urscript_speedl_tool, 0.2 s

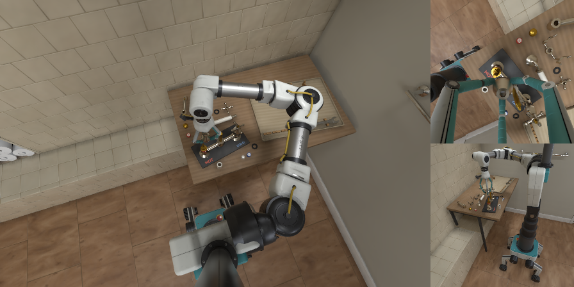R -47 860 360, 0 100 0, 65 0 76, 39, tips 0 -25 198, 22 13 199, -23 13 199. Base. Camera 1814, 0 93 36, 100 0 0

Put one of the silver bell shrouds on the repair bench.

speedl(in_tool([0.020, 0.228, -0.014, 0.02, 0.02, 0.66]), a=5)
rq_move(221)
set_thumb([0.000, 0.000, 0.000])
set_index([0.000, 0.000, 0.000])
set_middle([0.000, 0.000, 0.000])
set_base([0.000, 0.000, 0.00])
